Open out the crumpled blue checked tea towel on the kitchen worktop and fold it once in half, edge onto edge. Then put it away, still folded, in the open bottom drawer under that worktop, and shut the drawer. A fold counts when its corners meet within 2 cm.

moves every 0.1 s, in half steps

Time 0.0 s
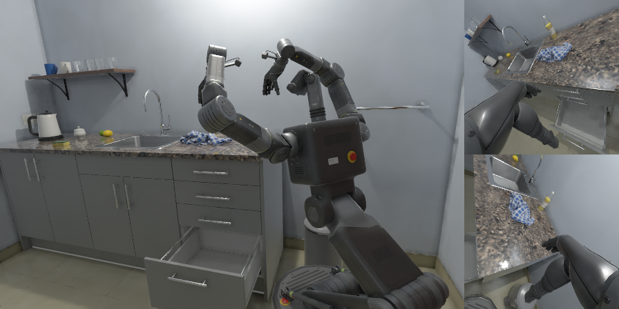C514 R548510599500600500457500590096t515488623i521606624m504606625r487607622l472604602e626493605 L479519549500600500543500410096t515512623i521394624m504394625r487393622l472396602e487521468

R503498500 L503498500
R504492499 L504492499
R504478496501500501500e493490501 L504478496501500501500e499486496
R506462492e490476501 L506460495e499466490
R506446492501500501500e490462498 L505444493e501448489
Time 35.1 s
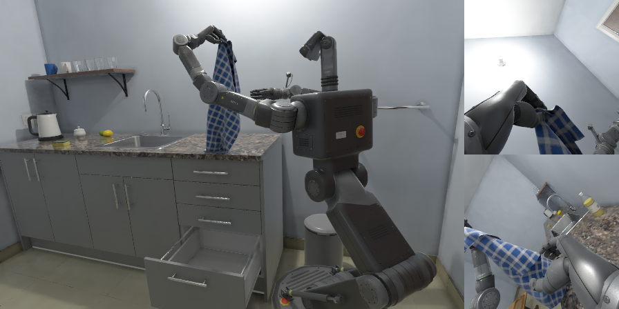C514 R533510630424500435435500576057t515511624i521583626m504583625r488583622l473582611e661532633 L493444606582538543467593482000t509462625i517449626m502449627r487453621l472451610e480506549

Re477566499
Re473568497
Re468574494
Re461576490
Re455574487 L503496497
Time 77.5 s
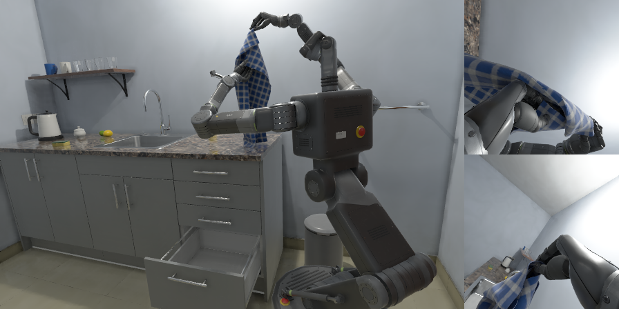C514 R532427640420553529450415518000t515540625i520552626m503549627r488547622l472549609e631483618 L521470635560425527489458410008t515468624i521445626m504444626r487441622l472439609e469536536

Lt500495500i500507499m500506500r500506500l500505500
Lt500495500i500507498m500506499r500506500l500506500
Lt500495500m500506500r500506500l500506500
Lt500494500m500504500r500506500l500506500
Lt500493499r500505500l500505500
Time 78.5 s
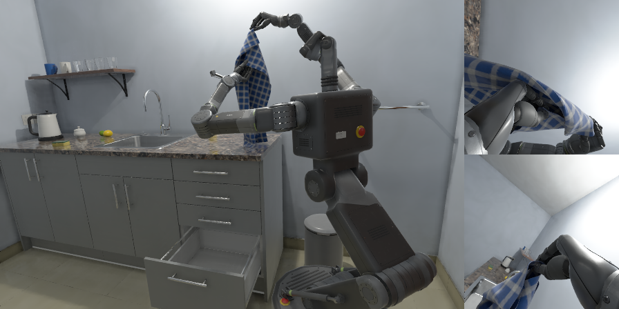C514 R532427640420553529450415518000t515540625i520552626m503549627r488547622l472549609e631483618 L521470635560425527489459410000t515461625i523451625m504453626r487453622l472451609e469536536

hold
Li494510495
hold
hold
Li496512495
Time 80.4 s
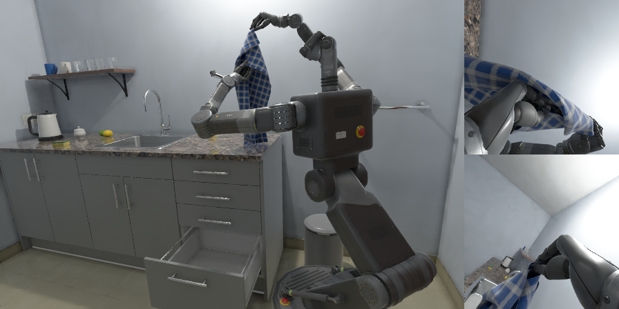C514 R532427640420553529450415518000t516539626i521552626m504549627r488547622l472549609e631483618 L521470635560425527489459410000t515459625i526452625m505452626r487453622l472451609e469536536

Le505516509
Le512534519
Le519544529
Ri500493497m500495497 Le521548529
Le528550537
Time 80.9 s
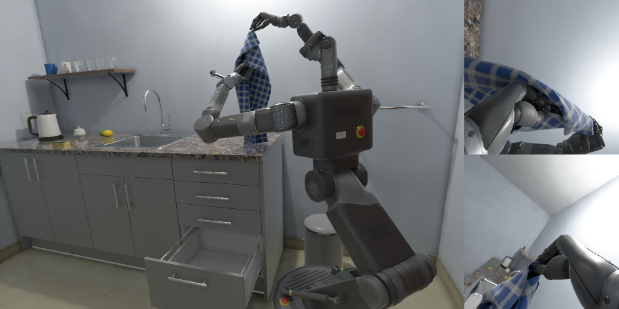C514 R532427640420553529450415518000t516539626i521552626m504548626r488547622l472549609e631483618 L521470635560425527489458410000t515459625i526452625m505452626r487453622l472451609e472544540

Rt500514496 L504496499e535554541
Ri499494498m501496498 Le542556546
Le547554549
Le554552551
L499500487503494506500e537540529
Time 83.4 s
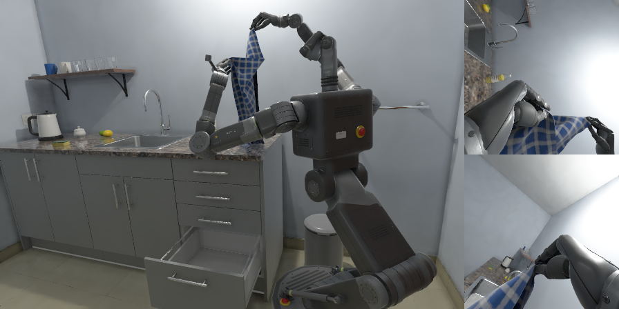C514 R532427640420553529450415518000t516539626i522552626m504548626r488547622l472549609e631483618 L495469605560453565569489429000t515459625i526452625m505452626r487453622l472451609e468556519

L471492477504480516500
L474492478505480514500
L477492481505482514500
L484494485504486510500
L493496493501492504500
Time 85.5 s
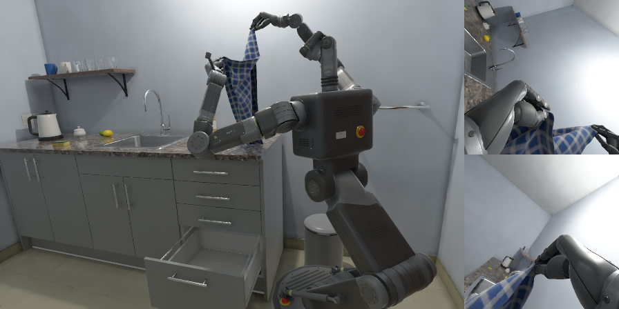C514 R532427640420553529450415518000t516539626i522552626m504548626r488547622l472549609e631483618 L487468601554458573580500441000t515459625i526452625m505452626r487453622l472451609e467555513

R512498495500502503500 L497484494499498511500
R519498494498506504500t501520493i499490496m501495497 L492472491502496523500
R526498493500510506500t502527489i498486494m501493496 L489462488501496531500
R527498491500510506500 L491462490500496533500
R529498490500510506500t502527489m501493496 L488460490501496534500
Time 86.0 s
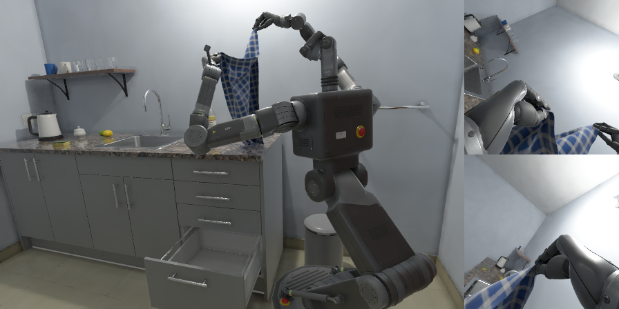C514 R536427638420550533454413521000t515540626i520552626m504548626r488547622l472549609e636484619 L485462599559469574580516443000t515459624i526452625m505452626r487453622l472451609e465548509

R527498491497508506500 L486460488501494534500
R526498490497508506500 L486460488501494534500
R527500491497510506500 L488458487501494534500
R527498491498510504500 L489458488501496534500
R527498491498510504500 L489458488501496534500
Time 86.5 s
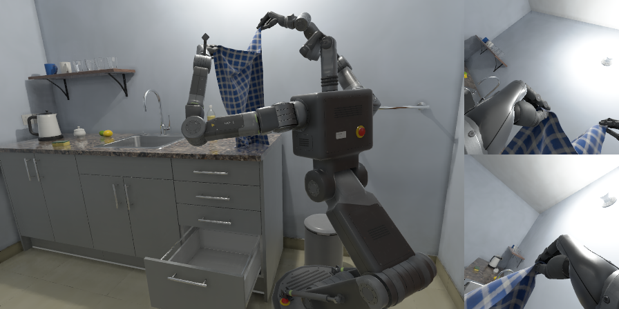C514 R541427637421547538460412526000t515541625i520553626m504548626r488547622l472549609e642484620 L481453596563486577575539446000t515459624i526452625m505452626r487453622l472451609e463539507

R527498491498510507500 L488458490501494534500
R526500490498510507500 L488460490501494534500
R527500491497510506500 L489458488501494534500
R526498490498510504500e523494495 L489460488501494534500
R527498491498510504500 L489460488501494534500
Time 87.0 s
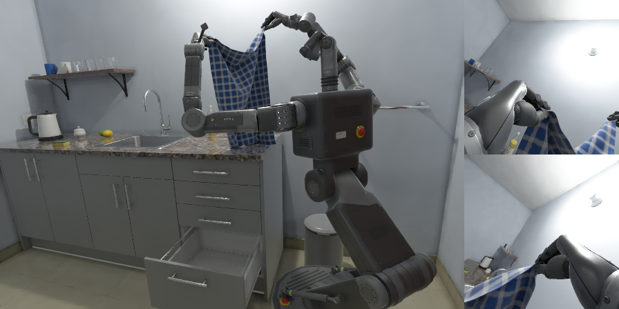C514 R547427635422544544467411531000t515541625i520553626m504548626r488547622l472549609e647484620 L477445594561503579563559450000t515459624i526452625m505452626r487453622l472451609e463532513

R527498491500510506500 L489460488501494534500
R527498491498510507500 L492458488501494534500
R527498491498510507500 L491458490501494534500
R527498491497508506500 L492460488501494534500
R527498488498510504500 L491460487501494534500
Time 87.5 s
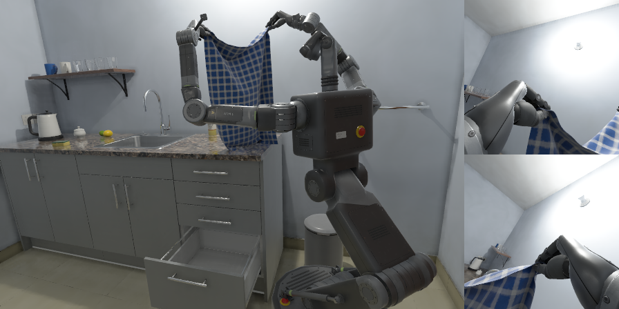C514 R553427634423541550474410534000t515541625i520553626m504548626r488547622l472549609e651484620 L474436592554519582546576453000t515459624i526452625m505452626r487453622l472451609e464523519

R527498488498510504500 L491458487501494534500
R526498490500510506500 L489458488500494533500
R526500493497508506500 L491460490500496533500
R524500494498508504500 L493466490500496530500
R520498495498508504500 L496472493500496524500
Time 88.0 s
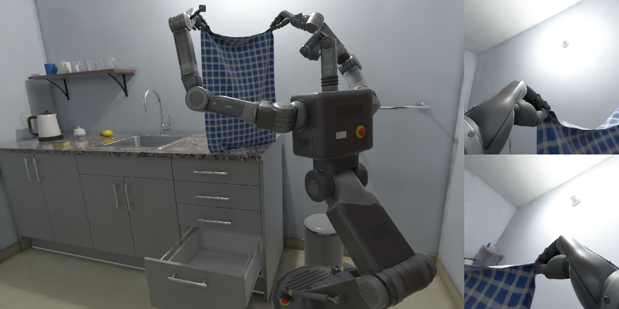C514 R558427632426539555480409537000t515541625i520553626m504548626r488547622l472549609e654483619 L470428590545532584526585454000t515459624i526452625m505452626r487453622l472451609e467510524

R514498495 L497480494501496516500
hold
L503494497
L504496499501500501500
hold
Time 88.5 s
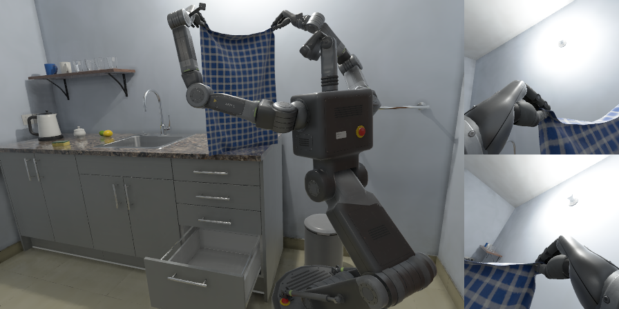C514 R559427632427538556482409538000t515541625i520553626m504548626r488547622l472549609e655483619 L470427589542533584522587455000t515459624i526452625m505452626r487453622l472451609e469507524

hold
hold
hold
hold
hold
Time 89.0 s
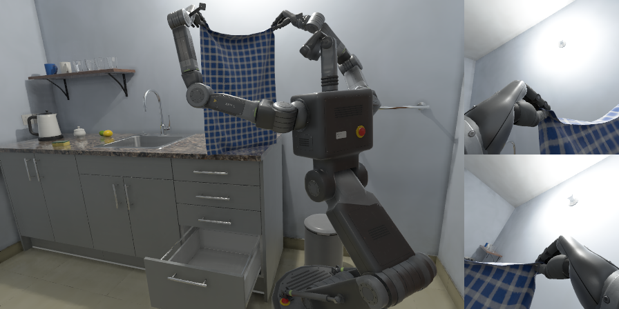C514 R559427632427538556482409538000t515541625i520553626m504548626r488547622l472549609e655483619 L470427589542533585522587455000t515459624i526452625m505452626r487453622l472451609e469507525

L504498499
hold
hold
hold
hold
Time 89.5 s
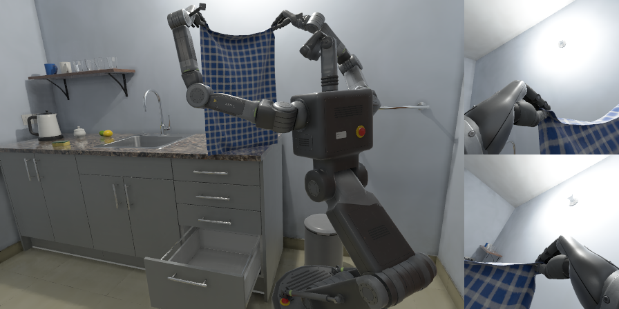C514 R559427632427538556482409538000t515541625i520553626m504548626r488547622l472549609e655483619 L470427589542533585522587455000t515459624i526452625m505452626r487453622l472451609e469507525

hold
hold
hold
hold
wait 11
R508498500 L499498496
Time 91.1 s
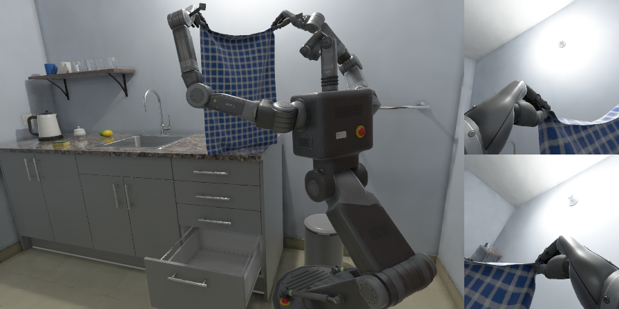C514 R559427632427538556482409538000t515541625i520553626m504548626r488547622l472549609e655483619 L470427589542533585522587455000t515459624i526452625m505452626r487453622l472451609e469507525

R514500503 L495500494
R515504508 L490502495
R511508509 L491508502499500501500
R501520518497500500500 L491518514497498500500
R492532529 L487532528496496501500
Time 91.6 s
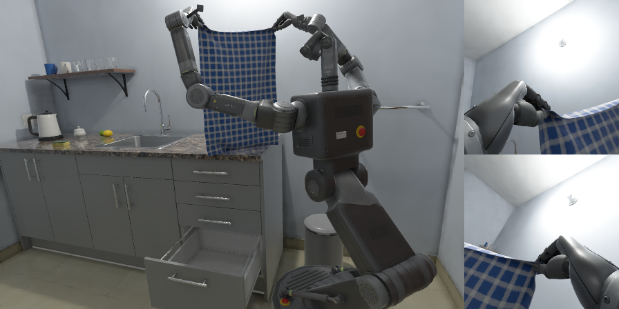C514 R560429634427538556482409538000t515541625i520553626m504548626r488547622l472549609e656485620 L467429590542534584522586455000t515459624i526452625m505452626r487453622l472451609e468508524

R481546547496500498500e501526516 L481544544496496501500
R476554560494500497500 L475554558496494501500e494532511
R470552571494500497500 L471552569496494501500e498528515
R467546576494500497500 L468544575494494503500e505512520
R465534581496500498500 L465534581494494503500
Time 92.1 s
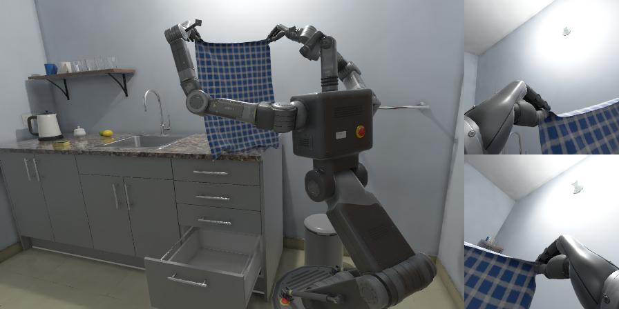C514 R553441648427542554480412542000t515541625i520553626m504548626r488547622l472549609e655492624 L460441604538538585523585452000t515459624i526452625m505452626r487453622l472451609e468514527

R464530585 L464528585494494503500
R464522585497500500500 L464520585497492503500
R464522585e463516510 L465520583497492503500
R465524583e461514508 L464524582496492504500
R465532581499502501500e463516507 L465530581496492504500
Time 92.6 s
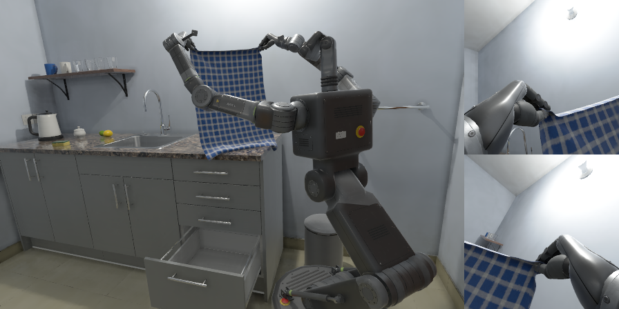C514 R543448670428545553478413544000t515541625i520553626m504548626r488547622l472549609e646497627 L450448625532542585524583450000t515459624i526452625m505452626r487453622l472451609e473509539

R465540578497502500500 L468538578494486505500
R467550576 L470548574494480508500
R470556571499500499500 L471554569494476511500
R473562565497500500500 L473560565494476511500
R473566562497500500500 L476564563494474511500
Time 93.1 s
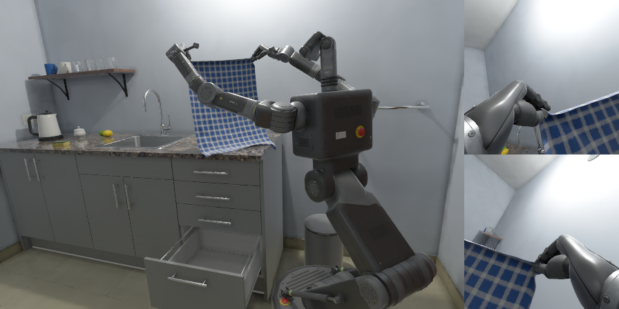C514 R535461688429547552478414546000t515541625i520553626m504548626r488547622l472549609e637503629 L441461643517548586526582449000t515459624i526452625m505452626r487453622l472451609e478508547

R475568558497500500500 L479568557492476510500
R478574553 L482574552494480508500
R481580547497500500500e478536506 L482580546495486507500
R485586540 L484584539498492504500
R489586535497500500500 L487586533
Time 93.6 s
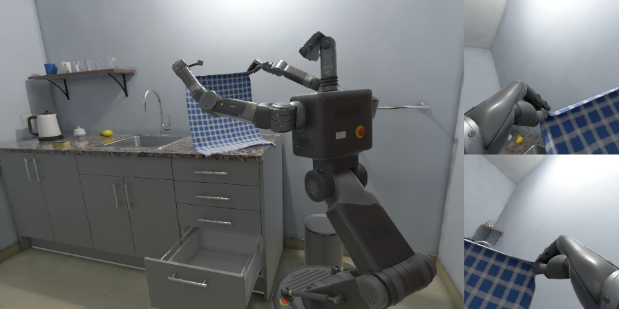C514 R528480701429548551477416548000t515541625i520553626m504548626r488547622l472549609e631512631 L435480656501552585528582449000t515459624i526452625m505452626r487453622l472451609e478518551

R490590528 L489590526
R493590525496502498500 L492592524
R493580520 L493580520
R495564515 L497564514
R500538508500500500500 L498536507
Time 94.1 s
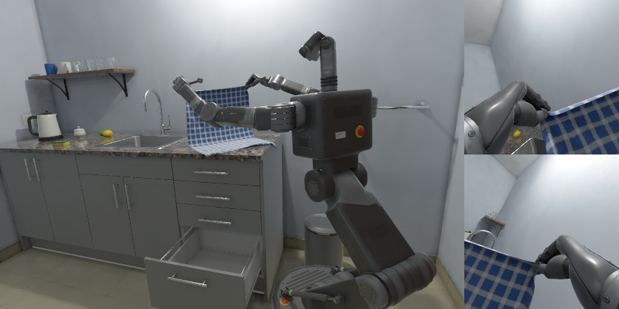C514 R525501707430550550477417550000t515541625i520553626m504548626r488547622l472549609e629525633 L432501663501552585528582450000t515459624i526452625m505452626r487453622l472451609e479530553

L503514500
hold
hold
R504498499
hold
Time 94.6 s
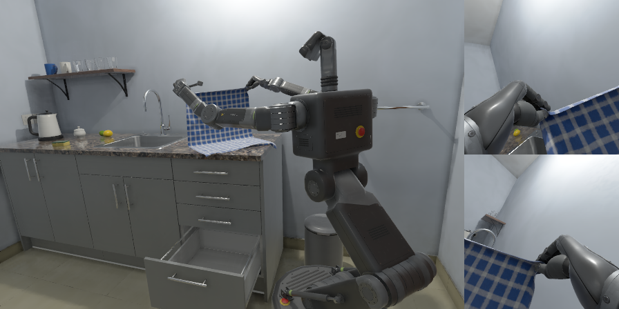C514 R525503707430550550476417550000t515541625i520553626m504548626r488547622l472549609e629526633 L432503663501552585528582450000t515459624i526452625m505452626r487453622l472451609e479531553

hold
hold
hold
hold
hold
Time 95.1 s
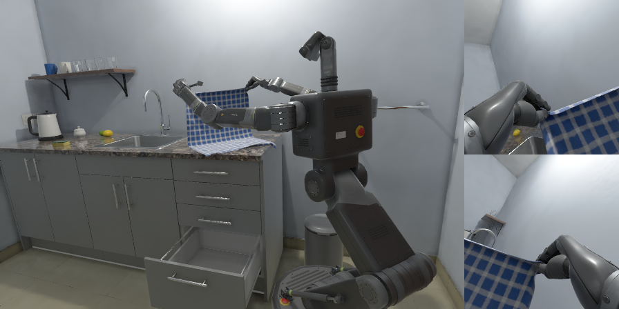C514 R525503708430550550476417550000t515541625i520553626m504548626r488547622l472549609e628526633 L432503663501552585528582450000t515459624i526452625m505452626r487453622l472451609e479531553

hold
hold
hold
hold
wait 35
R511516482499500499500 L511516482500504497500e487522480
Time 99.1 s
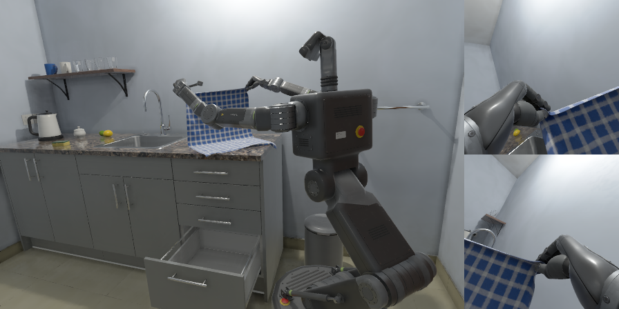C514 R525503708430550550476417550000t515541625i520553626m504548626r488547622l472549609e628526633 L432503663501552585528582450000t515459624i526452625m505452626r487453622l472451609e479531553

R518536467 L517536465502510493500e476550462
R526556452496500498500 L519556450502516490500e473570449
R528560447e549560506 L524560446503520489500e480572451
R529564443496498498500 L525564442503522489500
R529562443496498498500 L528564442503524486500
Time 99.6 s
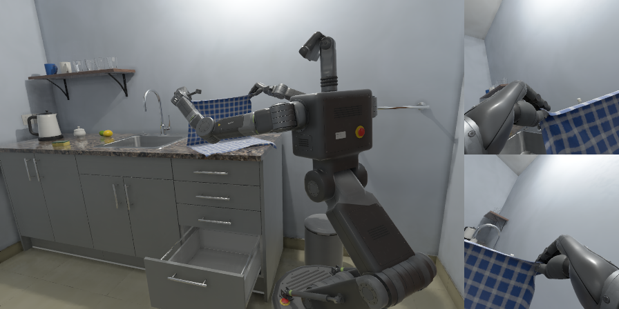C514 R530516697430552549475418552000t515541625i520553626m504548626r488547622l472549609e639539634 L437515653516550585528581448000t515459624i526452625m505452626r487453622l472451609e473546542

R529564443496500498500 L527566440503524486500
R528566445496500498500 L527566443503524486500
R528564447494500497500 L525564445502522487500
R528562447493498495500 L525562447501518489500
R526558449492500497500 L526560449496512490500
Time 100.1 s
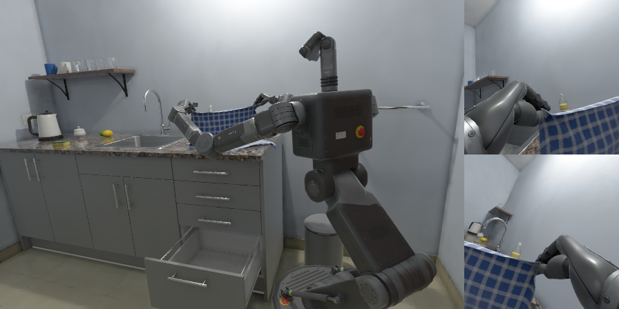C514 R537532684431556547474421556000t515541625i520553626m504548626r488547622l472549609e649552632 L443531639535546582527579444000t515459624i526452625m505452626r487453622l472451609e473561531

R525556453490500495500e533526489 L526556452492506491500
R523554454487500495500 L525554453489504494500
R525554456487498495500 L525552453489502494500
R522558453486498494500 L526556454488502492500
R523554457488500492500 L525554456488502492500e500516438
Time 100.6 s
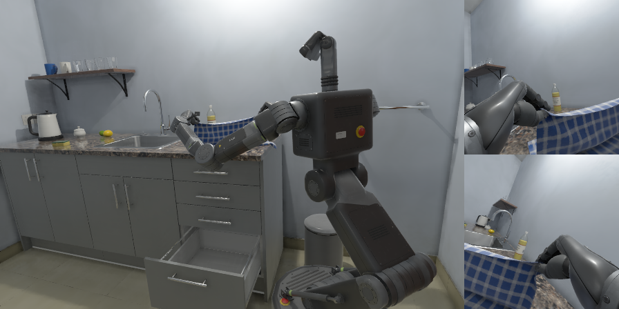C514 R542545674433562542471427562000t515541625i520553626m504548626r488547622l472549609e656559628 L448544629540549577530573438000t515459624i526452625m505452626r487453622l472451609e473569516

R522550456488500492500 L523552457488502492500
R522546459489500494500 L522548459489502494500
R520544463490500495500 L522542461490502495500
R520542466490500495500e520512492 L519538464490502495500
R520540466490500495500 L519538464490500495500
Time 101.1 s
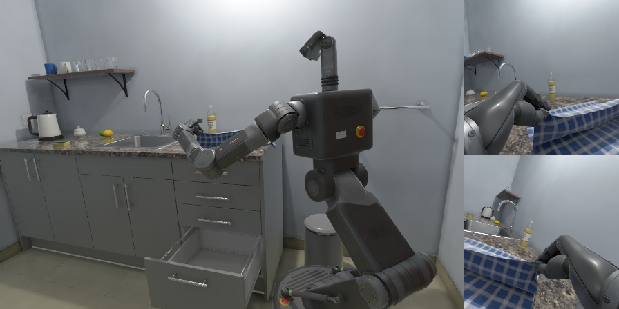C514 R547558663437569535468435569000t515541625i520553626m504548626r488547622l472549609e661564626 L453557618544554572533565431000t515459624i526452625m505452626r487453622l472451609e474572503

R519538464490500495500 L520538466490500495500
R516534467492500497500 L517534468492500497500
R515530472492500497500 L515530472492502497500
R511518485 L509516483
hold
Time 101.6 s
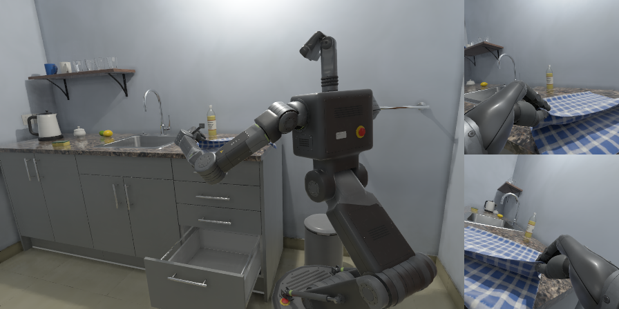C514 R550566656439573530466441573000t515542625i520553626m504548626r488547622l472549609e665567623 L456566611546557568535559427000t515459624i526452625m505452626r487453622l472451609e475573494

hold
L503498500
hold
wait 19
R503472497504500502500 L501470499503498503500
R503444497506500503500 L503442500506498503500
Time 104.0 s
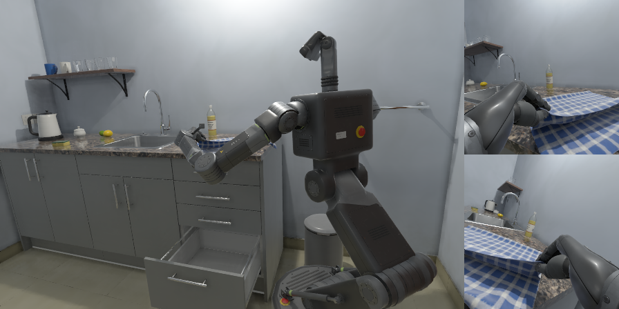C514 R550565656439573531466441573000t515542625i520553626m504548626r488547622l472549609e665566624 L456565611546557568535559427000t515459624i526452625m505452626r487453622l472451609e475573494

R503410497510500505500e493460520 L503408500510498508500e482464498
R503396500511500506500e491452522 L503396500510498508500e479458500
R503382500514500506500e489448524 L501382499512498508500e477454505
R503380500514498506500e485450522 L503378500512498508500
R504374499514500506500e482444522 L504372499514498509500
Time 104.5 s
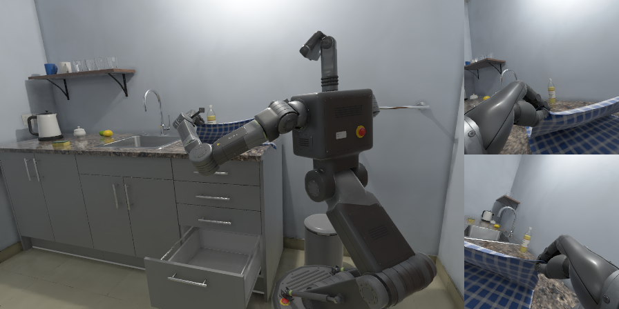C514 R550541656436567537468432567000t515541625i520553626m504548626r488547622l472549609e662556629 L456540612541554574532567433000t515459624i526452625m505452626r487453622l472451609e470563495

R506376497514500506500e482444519 L506372497514498509500
R506374495514500506500e481440518 L506372495514498509500
R506378492512500508500e479440516 L506376492512498508500
R508376490512500508500e480438513 L508378490512498508500
R508376488511500506500e478436512 L508376488511498506500
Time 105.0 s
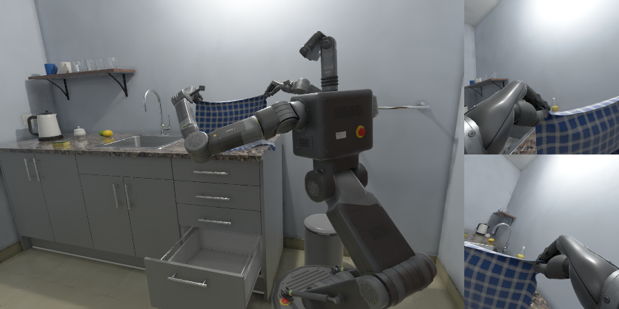C514 R550511655432559544472424559000t515541625i520553626m504548626r488547622l472549609e658541633 L457511611537549579528576441000t515459624i526452625m505452626r487453622l472451609e466552500

R511374485511500506500e477430507 L511372485511498506500
R512378481510500505500 L512376481508500506500
R515376478510500505500 L514376479510500505500
R515380478508500503500 L514378477508500503500
R514380477507500505500 L514378477508500503500
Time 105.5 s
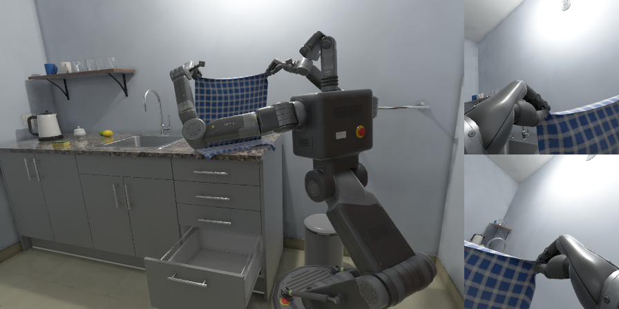C514 R552481651430553548475419553000t515541625i520553626m504548626r488547622l472549609e652525634 L459481607534544583525581447000t515459624i526452625m505452626r487453622l472451609e463541509

R515378475508500506500e478422491 L515378475508500503500
R515378472510500505500 L517376477510500505500
R518380473510500505500 L517378474510498505500
R518394473508500506500 L517392471510498505500
R517406474507500505500 L517406471508500503500
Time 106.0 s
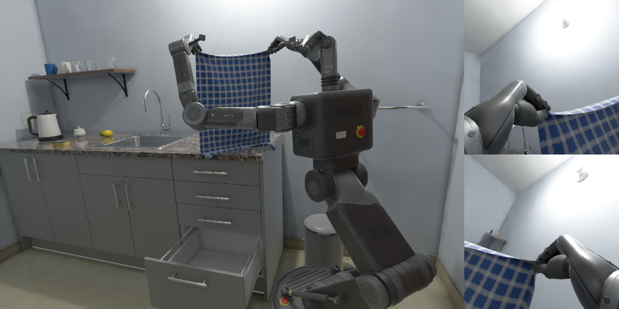C514 R555453645429547552478415547000t515541625i520553626m504548626r488547622l472549609e647507631 L461452601533539586523585453000t515459624i526452625m505452626r487453622l472451609e464525519

R515420472506500503500 L517420474506500503500
R514434474504500502500e492454483 L515432475
R517440474e497456481 L515438475
R517442474 L515442472503500500500e508458500
R518442470503500503500 L520442471504500502500
